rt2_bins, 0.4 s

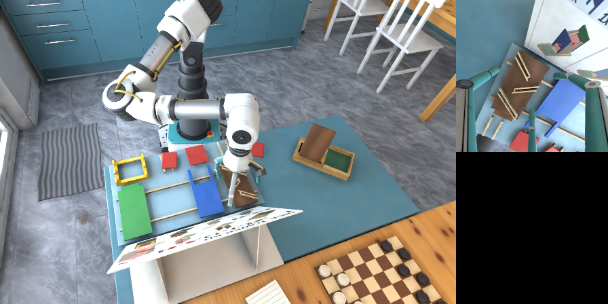R 140 -641 790, 1 0 -100, -97 -26 -1, 126, tips 0 -88 199, 52 30 199, -52 30 199. Base. Camera 30 -1106 1572, 10 61 -78, 99 -7 7

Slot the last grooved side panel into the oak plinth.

0 129 128 118 129 129 129 71 128 128 128 128 128 128 128 128 128 128 128 128
